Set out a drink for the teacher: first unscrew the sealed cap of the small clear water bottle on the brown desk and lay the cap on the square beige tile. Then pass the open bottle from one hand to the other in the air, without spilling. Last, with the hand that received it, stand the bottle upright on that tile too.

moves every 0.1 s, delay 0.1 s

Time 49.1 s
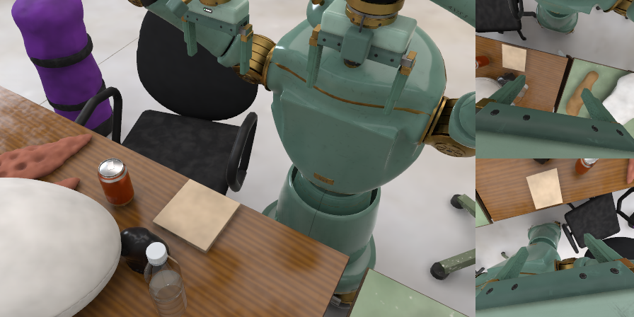C547 R491612418500600501415499552110e450593466 L541594371499600502585502448110e605574363

hold
L500501499501499500500
L498505496503498501500
L496509492505496502500
R501499501 L495513489506494502500
R501499501 L493517487508492503500
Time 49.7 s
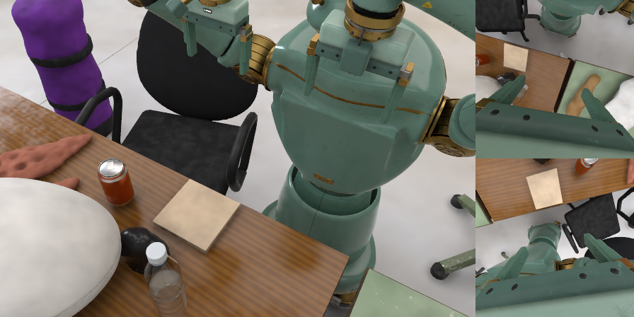C547 R491612418500600501415499552110e450593466 L539598367496600508588507453110e605578357

L491521484510490504500
L489523481511489504500
L487524480511489504500
L487524481511489504500
L487524482511489504500
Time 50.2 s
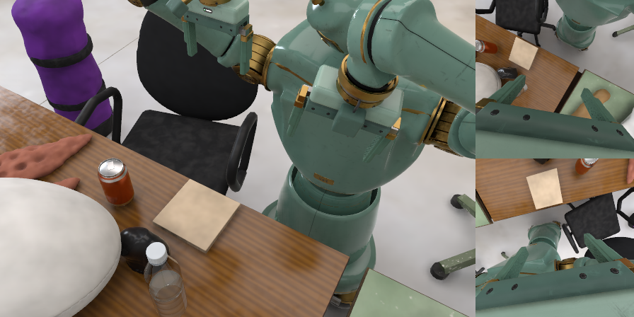C547 R491612418500600501415499552110e450593466 L533610357486596526595521475110e604593342

L487525483511489505500
L487525485511489505500
L487525486511489504500
L485525485511489504500
L484524484511489504500
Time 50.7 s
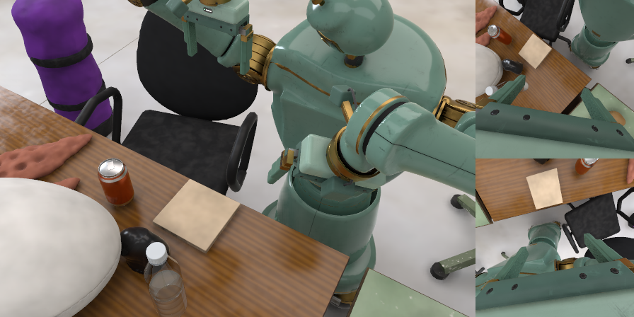C547 R491612418500600501415499552110e450593466 L525625348472587542595530500110e605610332

L483523484512489505500
L482522484511489505500
L483523484511489504500
L483523485511489504500
L482523485511489505500
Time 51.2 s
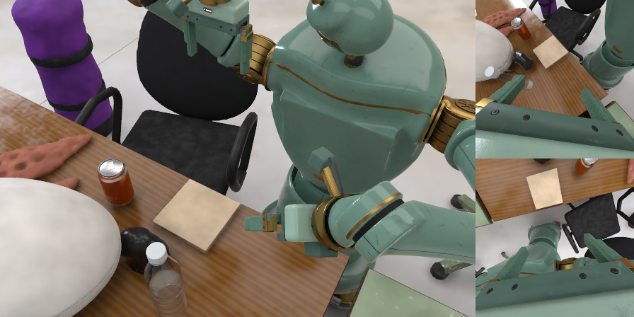C547 R491612418500600501415499552110e450593466 L515638339457574552590534527110e604625327

L482522486511489505500
L482521487511489504500
L482520489511489504500
L482519491511489504500
L483519492511489504500
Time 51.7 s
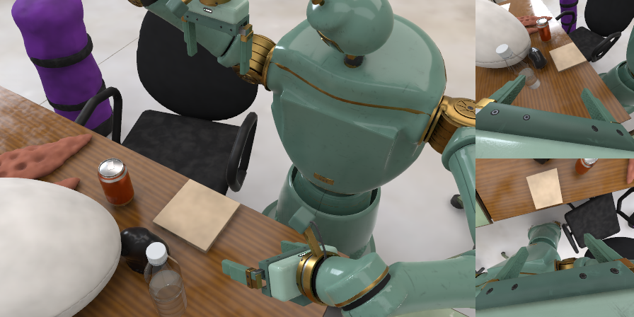C547 R491612418500600501415499552110e450593466 L505650332441558556579531552110e602640326

L482518493511489505500
L482516493511489505500
L483515494511489504500
L483515494511489504500
L483513494511489505500
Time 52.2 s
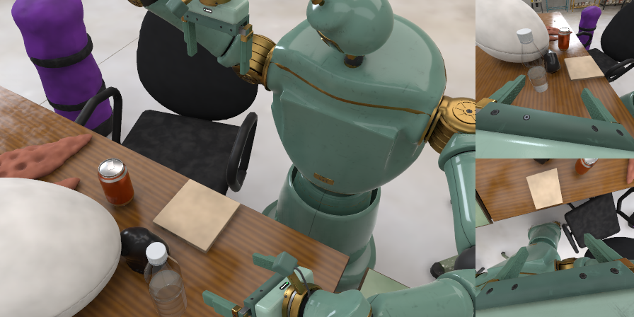C547 R491612418500600501415499552110e450593466 L496659328426541552564523573110e601653327

L483512495511489504500
L484511496511489504500
L484510499511489505500
L483508500511488505500
L485506500510489504500
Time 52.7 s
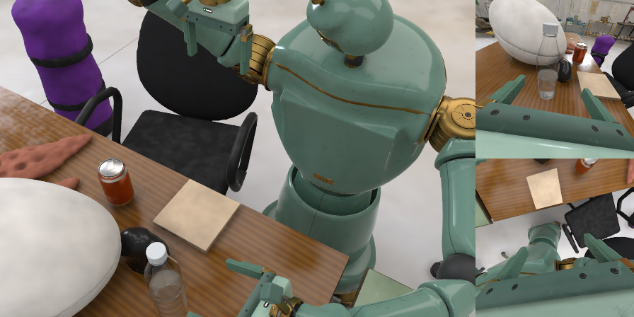C547 R491612418500600501415499552110e450593466 L486666326413525542546510588110e599665330

L488505501509492503500
L491503501507494502500
L494500501505495502500
L497500501
L500500501501498501500
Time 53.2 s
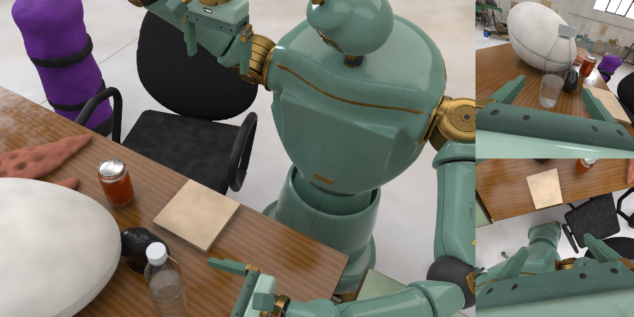C547 R491612418500600501415499552110e450593466 L482668327408517535536501593110e598670332

L500499501500499500500
hold
hold
L498500502
L493500505500500500495
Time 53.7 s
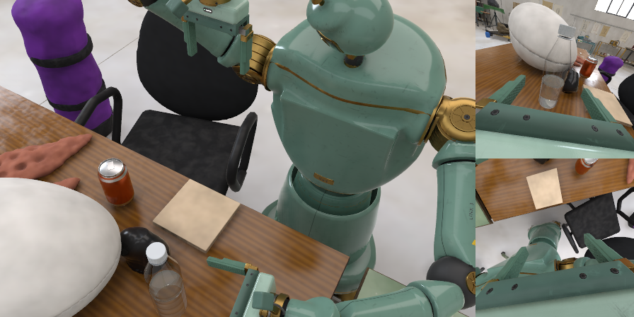C547 R491612418500600501415499552110e450593466 L482668327408517534535501594110e599670332

L485500507
L479500508500500500494
L476501509
L476502509499500500495
L476502509
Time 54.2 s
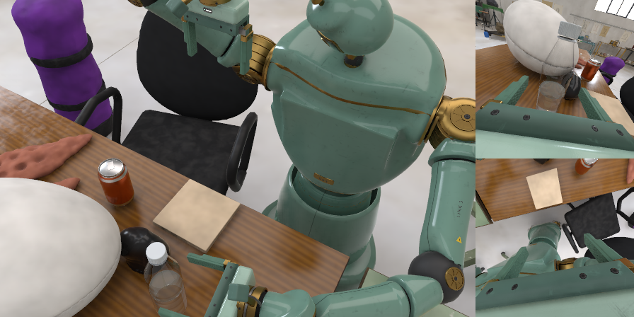C547 R491612418500600501415499552110e450593466 L472668331408517535535500594094e590670335

L477501509500500500494
L481501508
L486501506
L492500503
hold
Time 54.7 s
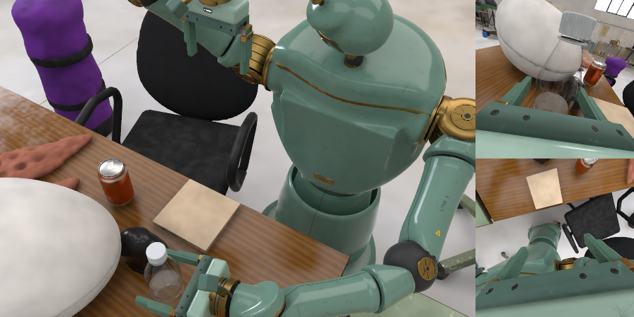C547 R491612418500600501415499552110e450593466 L461669335408517535536501593088e579668339

hold
L501499501500500501495
hold
L500500500500500500495
hold
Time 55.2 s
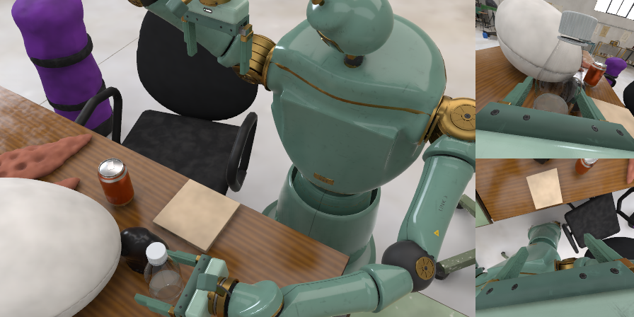C547 R491612418500600501415499552110e450593466 L461669335408516535536501593078e579668340

L500499501500500500495
hold
L501499501500500500495
hold
L501500500500500500495
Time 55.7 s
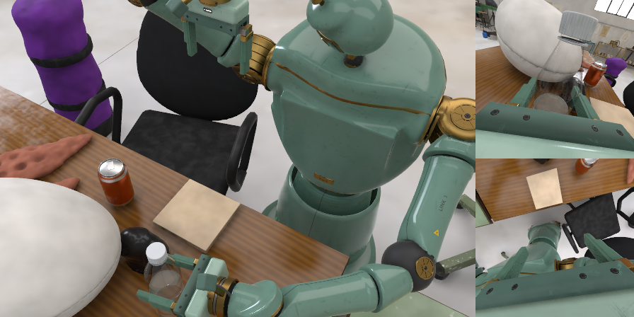C547 R491612418500600501415499552110e450593466 L461669335408517535536501593068e579668339

hold
L500499500500500500495
hold
L500499500499500500495
hold
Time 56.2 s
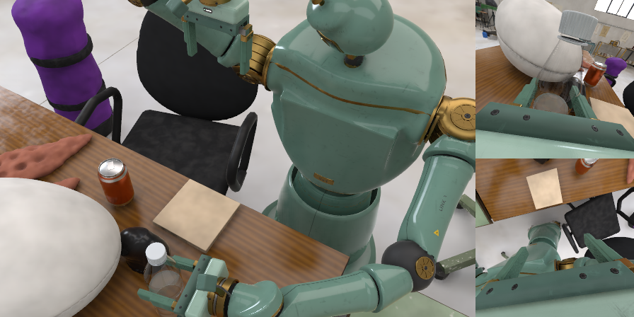C547 R491612418500600501415499552110e450593466 L461669335408517535536501593062e579668340

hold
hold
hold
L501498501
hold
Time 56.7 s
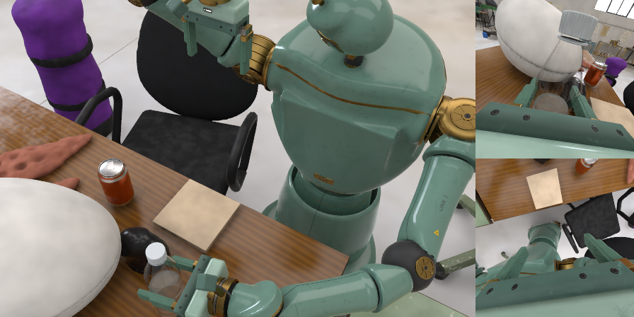C547 R491612418500600501415499552110e450593466 L461669335408517535536501593062e579668339

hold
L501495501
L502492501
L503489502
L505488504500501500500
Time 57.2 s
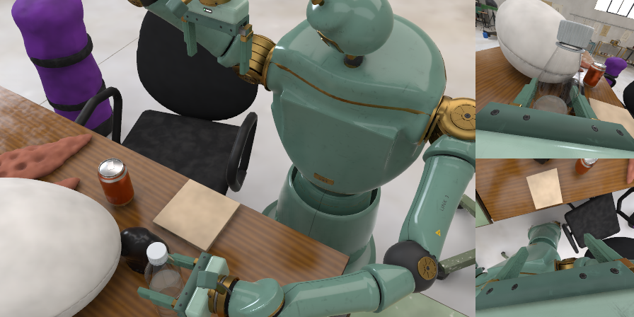C547 R491612418500600501415499552110e450593466 L462667335408517535536501593063e580667338

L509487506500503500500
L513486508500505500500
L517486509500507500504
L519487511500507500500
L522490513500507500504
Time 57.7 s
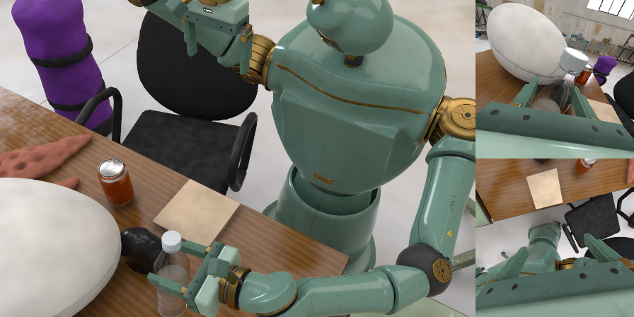C547 R491612418500600501415499552110e450593466 L469660339411517543544501590064e585665335

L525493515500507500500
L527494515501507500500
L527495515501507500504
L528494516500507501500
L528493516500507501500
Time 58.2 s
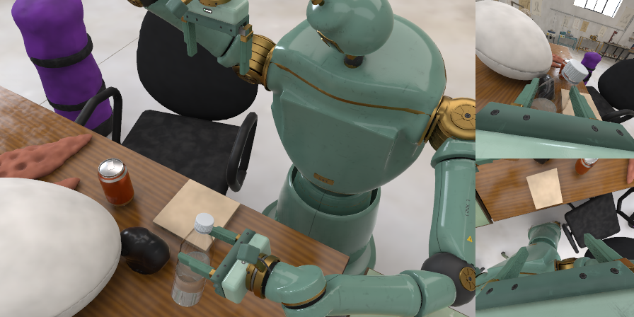C547 R491612418500600501415499552110e450593466 L482657346417517552553500585060e594666332

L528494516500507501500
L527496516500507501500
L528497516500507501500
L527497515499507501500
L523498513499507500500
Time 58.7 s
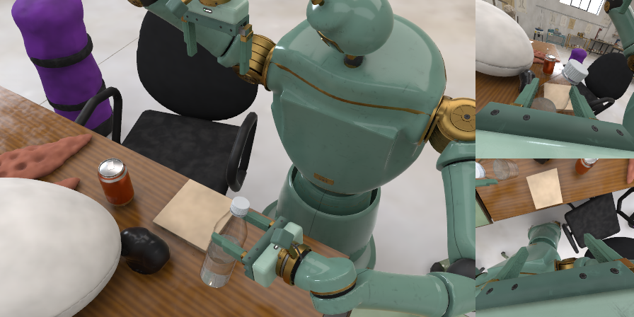C547 R491612418500600501415499552110e450593466 L498655355424517563564501577060e607668330

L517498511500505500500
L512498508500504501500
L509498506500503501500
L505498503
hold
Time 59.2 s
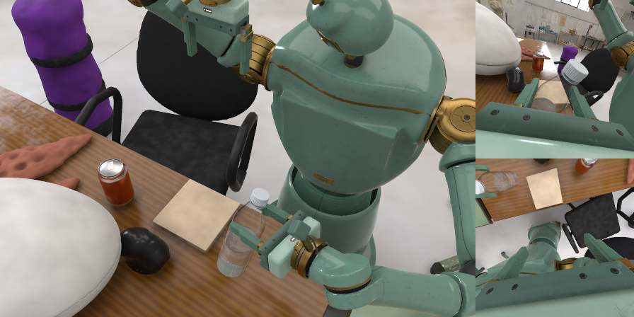C547 R491612418500600501415499552110e450593466 L504655358429517568569501572060e611669330

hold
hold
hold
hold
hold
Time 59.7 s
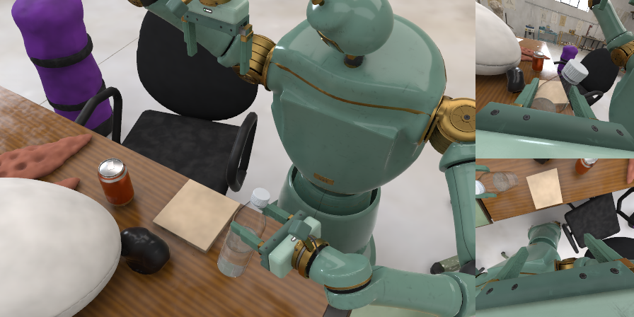C547 R491612418500600501415499552110e450593466 L504655358429517568569501572060e611669330

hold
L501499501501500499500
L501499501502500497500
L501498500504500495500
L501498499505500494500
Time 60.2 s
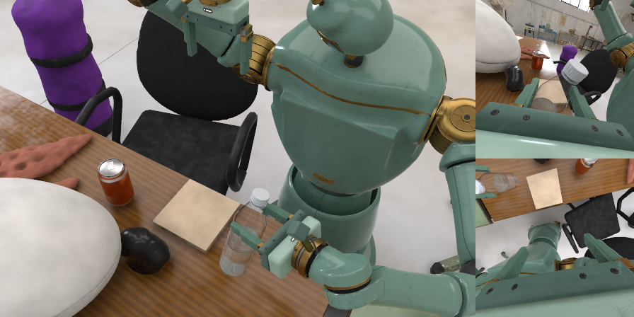C547 R491612418500600501415499552110e450593466 L504655358429518569569495572060e611668330

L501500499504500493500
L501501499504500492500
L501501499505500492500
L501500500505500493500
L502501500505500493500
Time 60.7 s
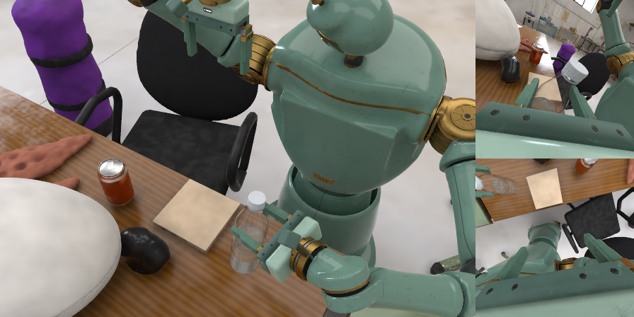C547 R491612418500600501415499552110e450593466 L505656357433522571567479571060e609665329

L502502499504500493500
L501503499502500496500
L500502500501500499500
L500502501
L501501501
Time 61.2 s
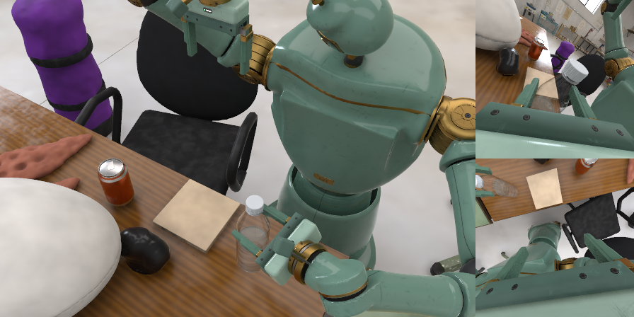C547 R491612418500600501415499552110e450593466 L505658357434524571565471570060e609664329

hold
hold
hold
L500501500500500500490
L501502500
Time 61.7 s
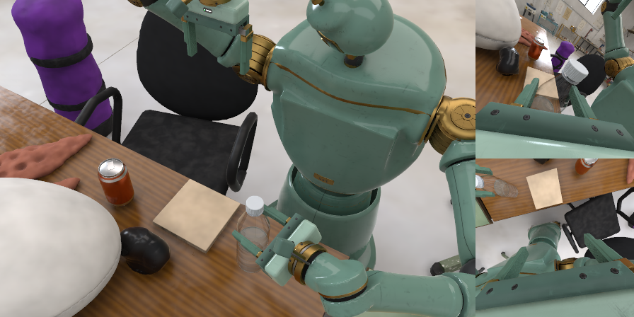C547 R491612418500600501415499552110e450593466 L505658357434524571565471570060e609665329

L501501501
L500502501500500499535
hold
hold
hold
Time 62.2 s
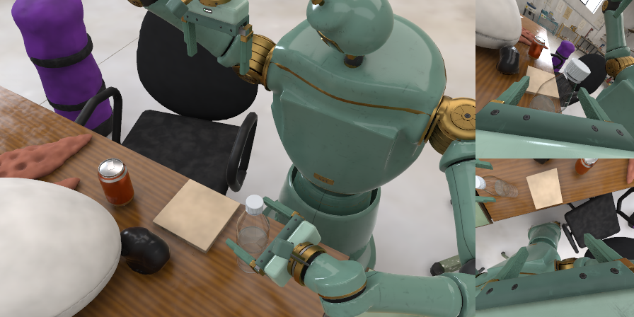C547 R491612418500600501415499552110e450593466 L505659357434524571565471570095e609665329

hold
L500503501499500502500
L500506503498500504500
L499509504496500506500
L498512504495500508500
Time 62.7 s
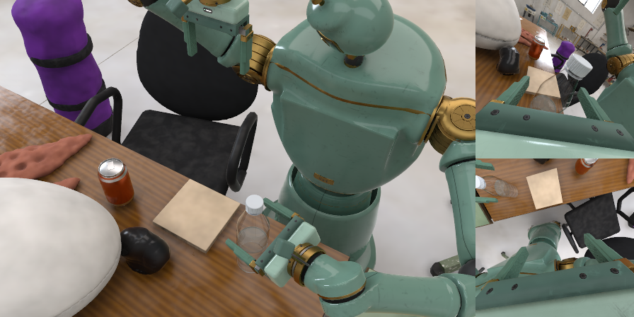C547 R491612418500600501415499552110e450593466 L505662358433523571567477571095e610667329

L497514504495500509500
L496515504495500509500
L496514504494500509500
L497513504494500508500
L498511503496500507500
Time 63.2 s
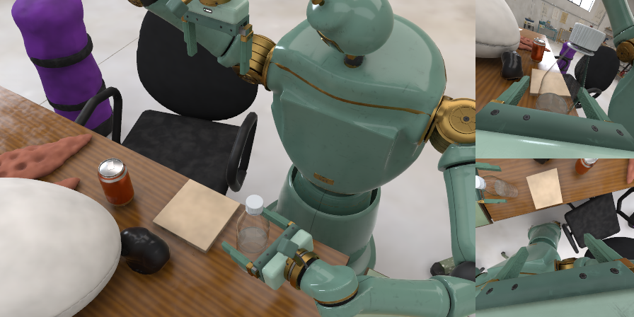C547 R491612418500600501415499552110e450593466 L503669360430519569569494572095e610673332

L499508503497500505500
hold
L500500501
hold
hold
L501499503500500500489
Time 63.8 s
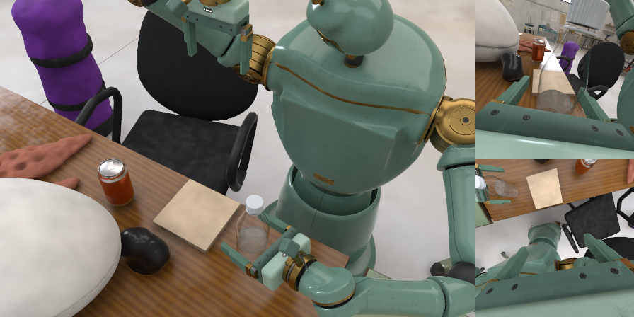C547 R491612418500600501415499552110e450593466 L502672360429517568569501572095e611677334

L502499505
hold
hold
hold
L500499501500500500460
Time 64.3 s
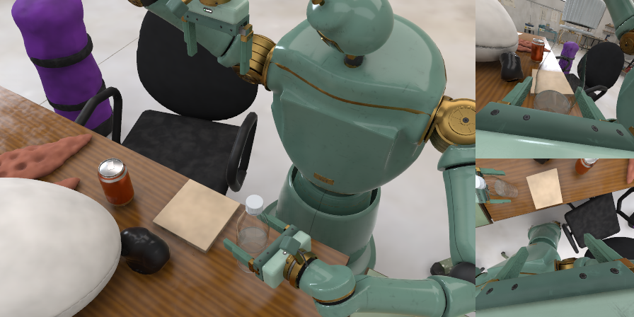C547 R491612418500600501415499552110e450593466 L503672362429517568569501572084e611677334

L500499501500500500460
L501499501500500500490
L501499500500500500490
L500499500500500500490
hold
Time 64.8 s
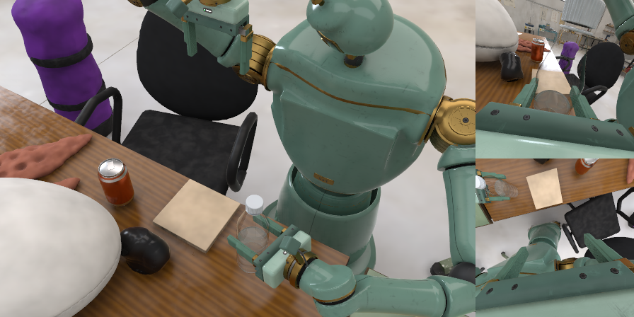C547 R491612418500600501415499552110e450593466 L503672361429517568569500572063e611677334

hold
hold
hold
hold
R501499500500501500500
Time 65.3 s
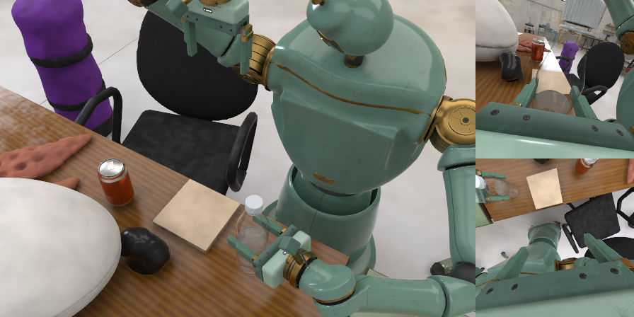C547 R491612418500600501415499552110e450593466 L503672361429517568569500572063e611677334

R501499499500503500500
R500500498500506500500 L501499501
R500500498500508500500
R501500497500510500500
R501500496500512500500
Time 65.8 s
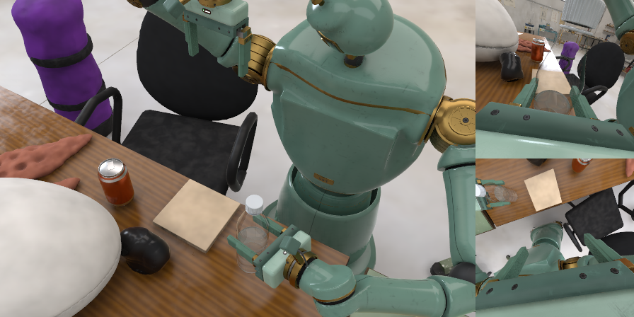C547 R491612417500600501422499563110e450593465 L503672362429517568569501572063e611677334

R501500495500514500500e502498497
R502500494500516500500
R502500493500519501500
R501500492500521501500
R501500491500523500500e502498494
